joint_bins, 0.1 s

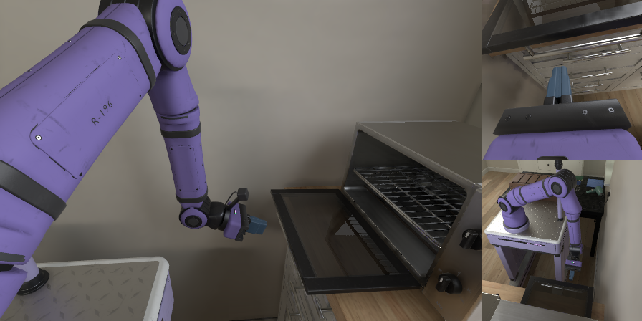R joints -71 55 0 117 -106 67 172, 570 406 907, 93 0 -36, 0 -100 0, 0. Camera 470 -91 1355, 8 90 -43, 100 -8 1

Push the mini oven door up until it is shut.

132 131 132 126 125 132 128 3
